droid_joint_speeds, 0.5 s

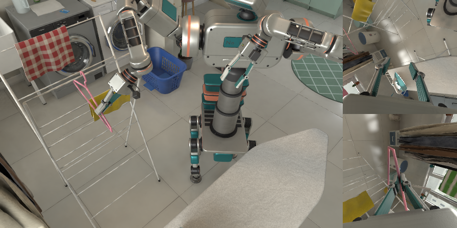R joints -12 133 2 115 -131 78 -29, 535 -635 1220, 40 -65 -64, 64 -30 71, 6. L joints 112 15 -74 118 -110 90 -95, 369 -89 1269, 25 -47 -85, 1 88 -48, 65. Torso joints 370. Camera 1284 -295 2013, -68 -4 -73, -5 100 0

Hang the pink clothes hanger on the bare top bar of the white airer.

[0.21, -0.10, -0.21, 0.08, -0.02, -0.04, -0.08, 1.00, 0.00, 0.00, 0.00, 0.00, 0.00, 0.00, 0.00, 0.55, 0.000]
